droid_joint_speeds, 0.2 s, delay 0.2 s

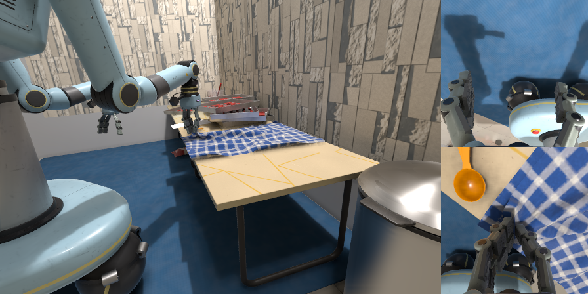R joints 35 -8 90 -6 -103 0, 538 -180 365, 0 3 -100, 1 -100 -3, 2. L joints 31 0 90 0 -114 0, 465 242 342, -24 0 -97, 0 -100 0, 104. Torso joints 75. Camera -158 -704 582, 82 47 -32, 48 -88 -7

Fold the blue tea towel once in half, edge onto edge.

[0.03, -0.11, -0.03, -0.11, 0.01, 0.00, 0.99, 0.00, 0.00, 0.00, 0.00, 0.00, 0.00, 0.00, 0.000]
